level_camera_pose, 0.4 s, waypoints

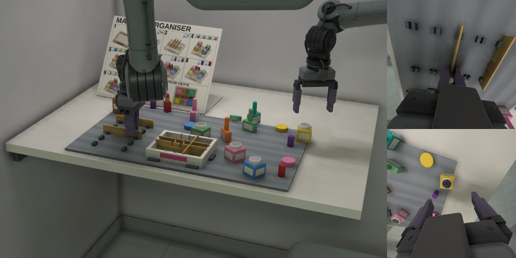R 375 642 1648, 0 100 0, 99 0 14, 94. L -166 734 1651, 0 100 0, 32 0 95, 14. Base. Camera 767, 1 40 92, 100 -3 0
R594660662500600500599500514094 L459684663500600500532500595014 B500500500

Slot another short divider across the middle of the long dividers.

L459684663500600500532500595000
